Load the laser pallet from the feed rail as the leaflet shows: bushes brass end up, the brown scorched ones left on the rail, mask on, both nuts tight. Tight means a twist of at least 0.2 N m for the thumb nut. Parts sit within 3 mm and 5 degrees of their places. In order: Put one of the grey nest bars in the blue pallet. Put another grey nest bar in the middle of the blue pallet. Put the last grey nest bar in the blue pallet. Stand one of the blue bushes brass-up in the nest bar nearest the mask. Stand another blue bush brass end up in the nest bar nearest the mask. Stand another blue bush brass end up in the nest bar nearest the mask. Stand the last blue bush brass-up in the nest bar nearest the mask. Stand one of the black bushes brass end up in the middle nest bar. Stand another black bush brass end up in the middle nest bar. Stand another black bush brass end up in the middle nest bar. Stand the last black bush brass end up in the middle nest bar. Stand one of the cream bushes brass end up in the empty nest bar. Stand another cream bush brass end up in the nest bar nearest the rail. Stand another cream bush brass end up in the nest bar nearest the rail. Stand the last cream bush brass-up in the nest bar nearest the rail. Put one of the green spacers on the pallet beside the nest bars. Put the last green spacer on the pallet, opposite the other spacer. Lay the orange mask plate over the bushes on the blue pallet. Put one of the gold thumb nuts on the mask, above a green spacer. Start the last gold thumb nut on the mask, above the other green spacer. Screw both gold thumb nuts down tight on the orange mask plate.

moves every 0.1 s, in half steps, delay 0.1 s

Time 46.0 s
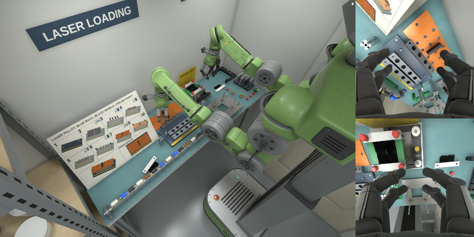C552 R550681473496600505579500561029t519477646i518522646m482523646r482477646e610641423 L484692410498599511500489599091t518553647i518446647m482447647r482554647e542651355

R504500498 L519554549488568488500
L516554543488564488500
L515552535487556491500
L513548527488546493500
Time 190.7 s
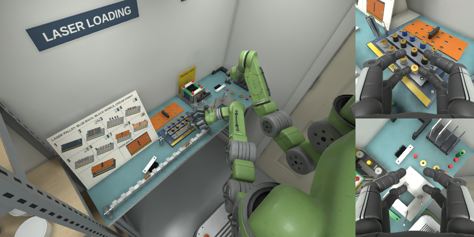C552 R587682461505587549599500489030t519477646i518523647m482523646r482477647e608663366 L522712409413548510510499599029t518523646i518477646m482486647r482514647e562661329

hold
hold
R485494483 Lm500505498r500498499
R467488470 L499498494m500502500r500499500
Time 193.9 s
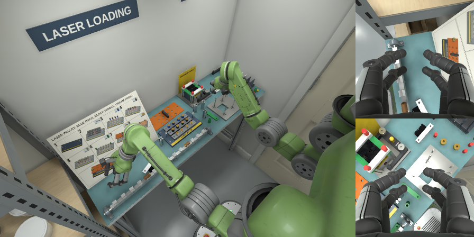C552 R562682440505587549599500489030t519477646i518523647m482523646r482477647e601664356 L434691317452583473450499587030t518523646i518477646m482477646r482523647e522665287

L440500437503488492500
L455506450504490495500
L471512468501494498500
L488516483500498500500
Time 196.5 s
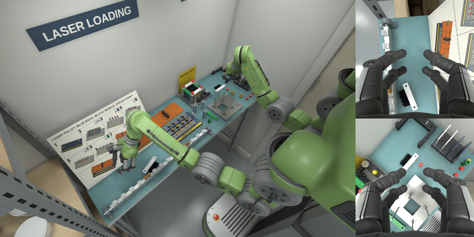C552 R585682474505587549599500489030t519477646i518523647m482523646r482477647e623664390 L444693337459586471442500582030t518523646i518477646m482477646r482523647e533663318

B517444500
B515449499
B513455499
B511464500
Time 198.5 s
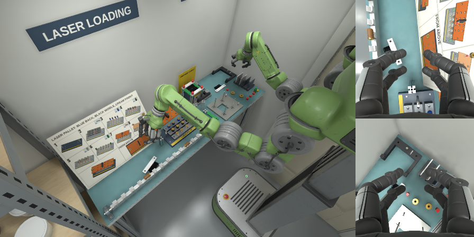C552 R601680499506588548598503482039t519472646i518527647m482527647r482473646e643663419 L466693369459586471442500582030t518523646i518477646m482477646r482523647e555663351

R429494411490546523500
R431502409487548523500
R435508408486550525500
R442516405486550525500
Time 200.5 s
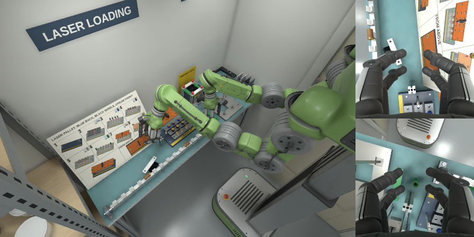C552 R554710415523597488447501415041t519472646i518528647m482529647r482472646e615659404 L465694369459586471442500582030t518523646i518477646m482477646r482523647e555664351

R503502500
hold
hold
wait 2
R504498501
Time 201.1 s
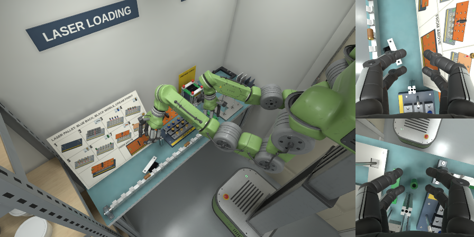C552 R554712415522597486446500416041t519472646i518528647m482529647r482472646e615661405 L465694369459586471442500582030t518523646i518477646m482477646r482523647e555664351

hold
hold
hold
R503512500t500504500i500495500m500495500r500504500
R503526502498502499500e498512503
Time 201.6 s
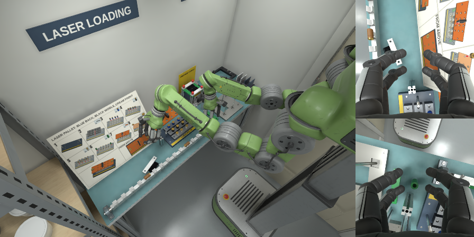C552 R554712415522597486446500416041t519472646i518528647m482529647r482472646e615661405 L465693369459586471442500582030t518523646i518477646m482477646r482523647e555664351

R503524502t500504500i500495500m500495500e499508504
R502516501499500502500t500504500i500495500m500495500r500504500e500506503
R503510500t500504500i500495500m500495500e500504500
R504504498t500504500i500495500m500495500r500504500e500500500
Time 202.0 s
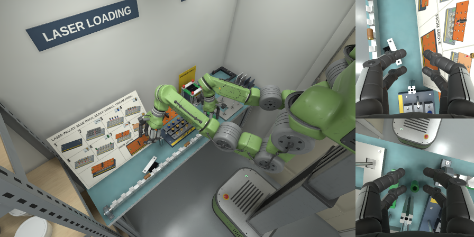C552 R554717415522596485445500416030t519476646i518523647m482523646r482476646e615663405 L465694369459586471442500582030t518523646i518477646m482477646r482523647e555664351

Rt500504500i500495500m500495500r500504500e500498500
Rt500504500i500495500m500495500
Rt500504500i500495500m500495500r500504500
Rt500504500i500495500m500495500
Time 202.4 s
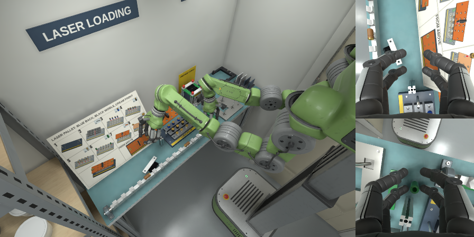C552 R554717415522596485445499416019t519482646i518517647m482517647r482480646e615663405 L465693369459586471442500582030t518523646i518477646m482477646r482523647e555664351

Rt500504501i500495500m500495500r500504501
Rt500504501i500495500m500495500r500504501
Rt500505500i500495500m500500499r500499500
Rt500506500i500495500m500500499
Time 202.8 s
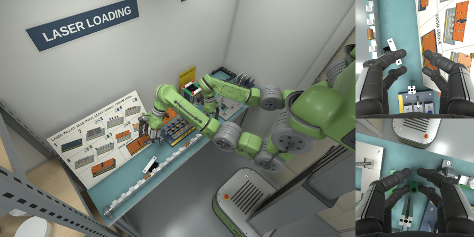C552 R554717415522596485445499416008t519487647i518511647m482513647r482483647e615663405 L465694369459586471442500582030t518523646i518477646m482477646r482523647e555664351

Rt500506500i500495500
Rt500505500i500496500
Rt500502499i500496498m500496499r500505499
R503490500t500506496i500490494m500489496r500512496
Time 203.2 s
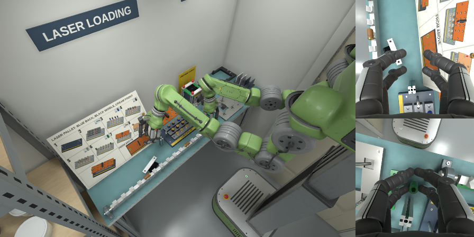C552 R554717415522596485445499416000t519493647i518507647m482513646r482481647e615663405 L465694369459586471442500582030t518523646i518477646m482477646r482523647e555664351

R503480500t500502498i500495497m500495498r500506498
R503466500500502500500m500496499
R500450500500506500500r500504499
R489436504500518500500
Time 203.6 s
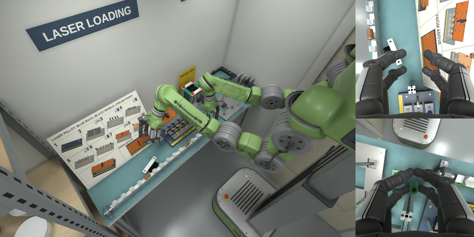C552 R554713415522596485445500417000t519493646i518505646m482512646r482483646e615660405 L465694369459586471442500582030t518523646i518477646m482477646r482523647e555664351

R477430507501534498500
R454438508498552496500e457450523
R434450508495562496500t500502499i500497499e445452526
R424464510497562498500
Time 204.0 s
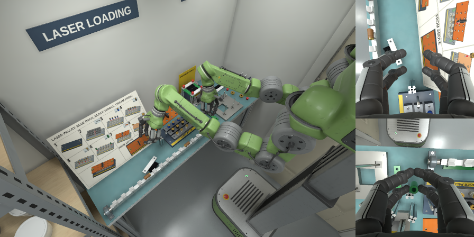C552 R548700416519596480426500433000t519493646i518505646m482512646r482483646e610650408 L466693369459586471442500582030t518523646i518477646m482477646r482523647e555664351

R426480511502556501500
R438498513504546505500e463504515
R453512509504536505500
R472520507504522505500
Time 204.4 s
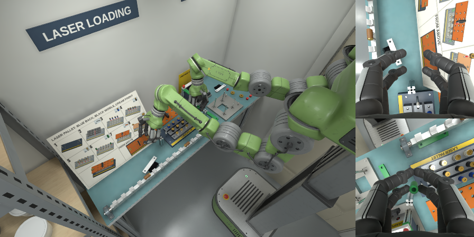C552 R531696419510596474405502469000t519492646i518506646m482512646r482483646e599646413 L465694369459586471442500582030t518523646i518477646m482477646r482523647e555664351

R488522503502510504500i500496498
R497516500
hold
hold
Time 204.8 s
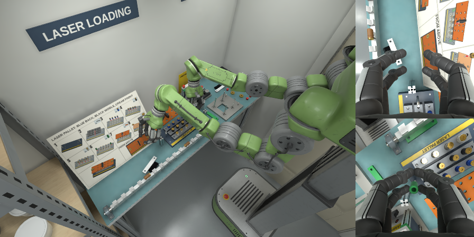C552 R527700420506596474402501479000t519492646i518505646m482512646r482483646e596648413 L465693369459586471442500582030t518523646i518477646m482477646r482523647e555664351

hold
hold
hold
R503500500499500502500i500497499
R503504500
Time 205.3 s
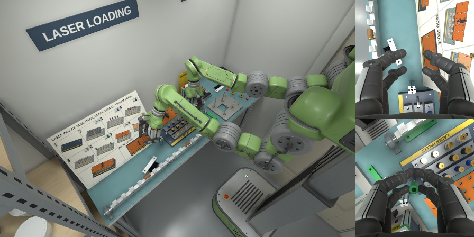C552 R527700420506596474402500479000t519492646i518505646m482512646r482483646e597649413 L465693369459586471442500582030t518523646i518477646m482477646r482523647e555664351

R503506500499500502500
R506508499
R506512499
R504518501
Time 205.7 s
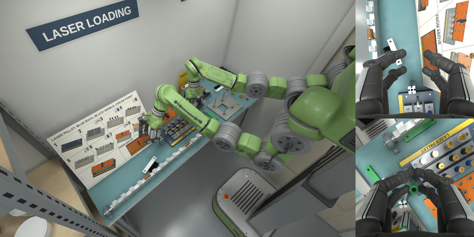C552 R526701420505596473402499479000t519492646i518505646m482512646r482483646e597650413 L465694369459586471442500582030t518523646i518477646m482477646r482523647e555664351

R503524500
R503530500
R504532498
R506530499
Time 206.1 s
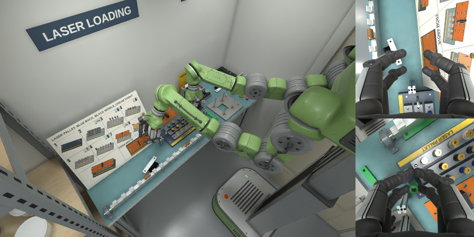C552 R526707419505596473402499479000t519492646i518505646m482512646r482483646e597653413 L465694369459586471442500582030t518523646i518477646m482477646r482523647e555664351

R506524499
R504518501
R503512500
R503506500
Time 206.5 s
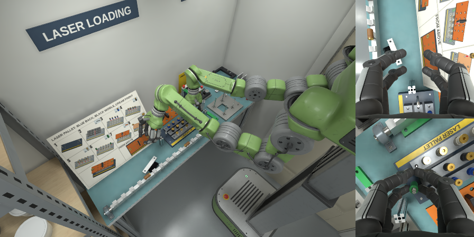C552 R527713420505596473402499479000t519492646i518505646m482513646r482483646e597655413 L465693369459586471442500582030t518523646i518477646m482477646r482523647e555664351

hold
hold
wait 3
R506498499
hold
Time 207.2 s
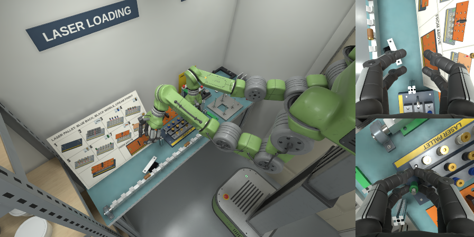C552 R526714420505596473402499479000t519492646i518505646m482513646r482483646e597656413 L465694369459586471442500582030t518523646i518477646m482477646r482523647e555664351

hold
hold
L498484499
R504496498t500498499i500502499m500499499r500502499 L494468495
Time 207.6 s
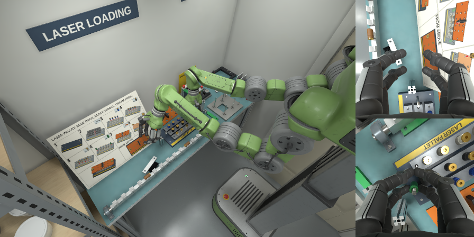C552 R527714420505596473402499479000t519492646i518505646m482513646r482483646e598656413 L465693369459586471442500582030t518523646i518477646m482477646r482523647e555664351

Rt500491500i500511500m500506500r500497500 L495450496503500500500
R506494499t500486500i500517500m500510500r500494500 L500440497
R506488499t500488501i500515501m500510500 L501446498
R506480499500502500500m500506500 L504460498497500500500
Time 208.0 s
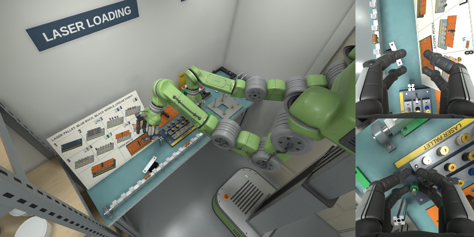C552 R527713419505596473402499479014t519484646i518514646m482517646r482481646e598656413 L464684368459587472442499582030t518523646i518477646m482477646r482523647e552659351

R508468503 L504486501
R513454510500506500500t500499500 L504506501
R526444525501514498500 L503510500
R542440544502524497500
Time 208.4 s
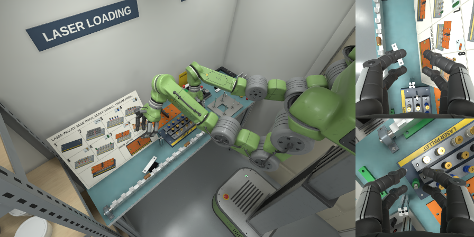C552 R528707421504596473402499482029t519478647i518522646m482523646r482477646e599655414 L464681368459587471442500582030t518523646i518477646m482477646r482523647e552657352

R558442562502534497500
R570448576501542496500
R575454583499546494500
R575460583498548496500
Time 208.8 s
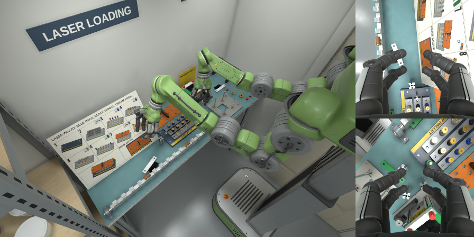C552 R539695433499597475400500506029t519477647i518523646m482523646r482477646e608654419 L464681368459587471442500582030t518523646i518477646m482477646r482523647e552657352

R574462584497548498500
R576464585497550498500
R575464583496552499500
R575466583496552502500
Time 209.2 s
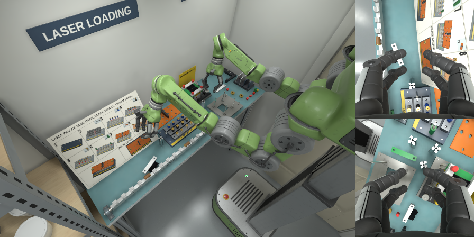C552 R554686452490596475409502542029t519477647i518523646m482523646r482477646e621650426 L464681368459587471442500582030t518523646i518477646m482477646r482523647e552657352

R575468583499552502500
R572472580500552500500
R564478574500550500500
R558484566503546500500
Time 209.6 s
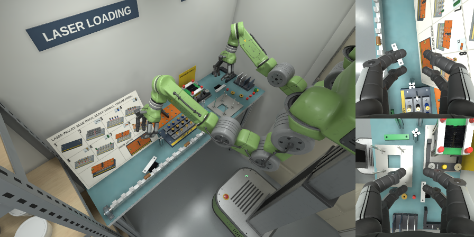C552 R570679470479596479433501574029t519477647i518523646m482523646r482477646e632649431 L464681368459587471442500582030t518523646i518477646m482477646r482523647e552657352

R547498554504540498500
R537508541502530497500
R523516525502518497500
R512520511503510500500
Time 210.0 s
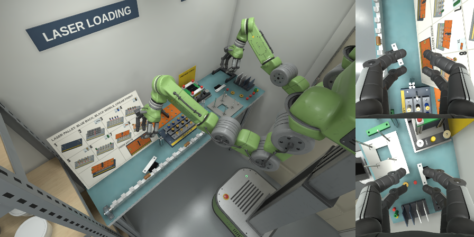C552 R580678483475596488459501591029t519477647i518523646m482523646r482477646e637652435 L464681368459587471442500582030t518523646i518477646m482477646r482523647e552657352

R506514502
hold
hold
hold
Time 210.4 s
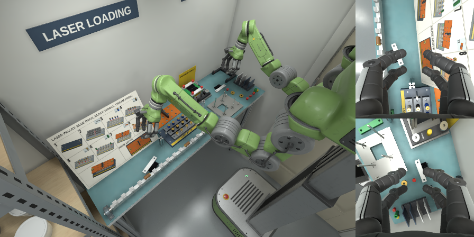C552 R581681485474596490463500593029t519477647i518523646m482523646r482477646e638655435 L464681368459587471442500582030t518523646i518477646m482477646r482523647e552657352

hold
R501498498
R500498497
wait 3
B500503500
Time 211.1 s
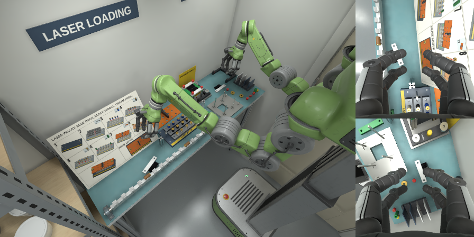C552 R581681485474596490463500593029t519477647i518523646m482523646r482477646e638655435 L464681368459587471442500582030t518523646i518477646m482477646r482523647e552657352

B501512500
B502525500
B503538500
B504547500
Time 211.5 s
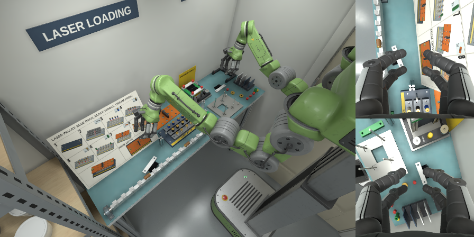C552 R578682483474596490463500593029t519477647i518523646m482523646r482477646e633655432 L461680367459586471442500582030t518523646i518477646m482477646r482523647e547657349

B505552500
B505554500
B504551500
B503545500
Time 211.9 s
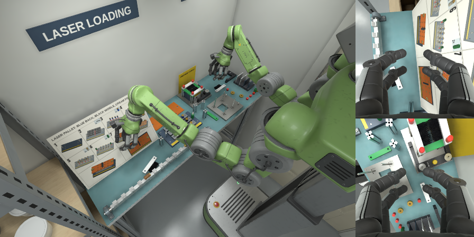C552 R557681468475596490462500593029t519477647i518523646m482523646r482477646e615655419 L441682352460587471442500582030t518523646i518477646m482477646r482523647e529657336

B503536500
B502524500
B501511500
hold
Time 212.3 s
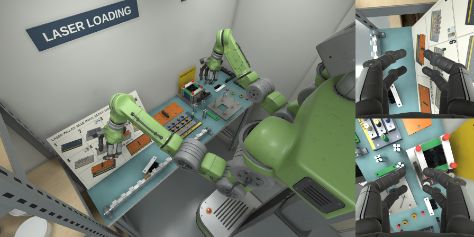C552 R544681459475596490463499593029t519477647i518523646m482523646r482477646e602655410 L427682343460587471442500582030t518523646i518477646m482477646r482523647e516657327

hold
hold
hold
hold
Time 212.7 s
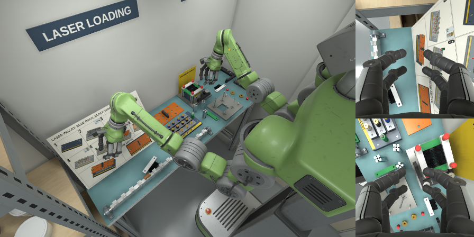C552 R545681460474596490463500593029t519477647i518523646m482523646r482477646e601655409 L428681344459586471442500582030t518523646i518477646m482477646r482523647e515657326

hold
hold
hold
hold
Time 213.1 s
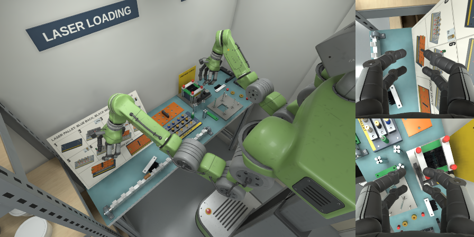C552 R544681459474596490462500593029t519477647i518523646m482523646r482477646e601655409 L427681343459587471442500582030t518523646i518477646m482477646r482523647e515657326

R521500506501492498500t500495500i500505500m500505500r500495500 L492492491
R539504512502480497500t500494500i500506500r500494500 L477488477
R551508519504468495500 L463486467501500498500
R562514524505458494500m500502500 L456484462
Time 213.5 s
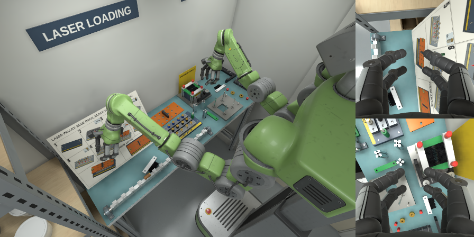C552 R548682461476597489456499590037t519473647i518526646m482526646r482474646e603654409 L425680341459587471442501582030t518523646i518477646m482477646r482523647e513656326

R574518529508448493500 L461490465
R581522529509440492500 L472500474500500503500
R583524530510436493500 L487508485
R582524527512436494500 L498514493
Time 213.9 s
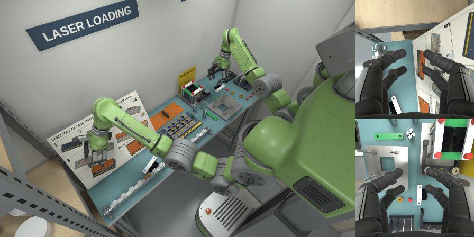C552 R564686467486598487425498566041t519471647i518528646m482528646r482471646e608648410 L416679334460587471442501581030t518523646i518477646m482477646r482523647e507654324

R582524525513436492500e524506495 L502510497
R580522523515436494500 L503502500
R580522521514436495500
R581522516514436495500
